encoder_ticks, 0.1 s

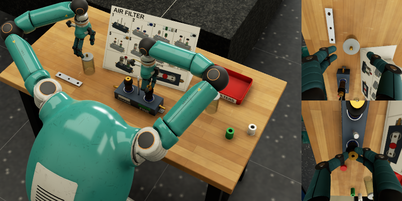R joints 143 56 -85 116 118 -85 82, 392 -44 967, 0 0 -100, 99 11 0, 13, tips 0 -15 144, 12 14 145, -12 16 145. L joints 121 95 -67 114 -67 102 50, 436 307 989, 0 -1 -100, 100 0 0, 74, tips 0 46 145, 12 -45 146, -12 -45 146. Torso joints 356. Base. Camera -653 -660 2337, 55 32 -77, 50 -86 0
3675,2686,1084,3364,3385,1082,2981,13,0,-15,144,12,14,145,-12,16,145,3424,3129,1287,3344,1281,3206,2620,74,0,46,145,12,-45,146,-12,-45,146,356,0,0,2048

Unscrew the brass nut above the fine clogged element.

3637,2685,1135,3362,3368,1047,2653,0,0,7,133,12,-2,139,-12,-2,138,3425,3129,1287,3344,1281,3207,2620,75,0,46,145,12,-46,146,-12,-46,146,355,0,0,2048
